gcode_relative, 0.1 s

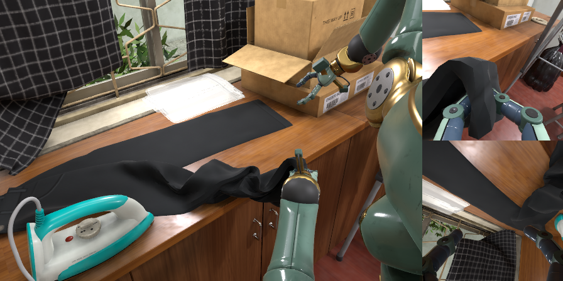R 145 -513 994, 70 -19 -69, 3 97 -24, 55, tips 0 -33 96, 0 33 96. L 139 -357 876, -15 -91 -38, -98 10 16, 0, tips 0 -2 94, 0 -6 99. Camera 233 253 1357, 15 -82 -55, -99 -14 -6

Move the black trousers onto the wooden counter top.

T1 G91 G1 X-17.4 Y4.1 Z-14.3 A1.0 B-2.1 C-1.0 S55.4
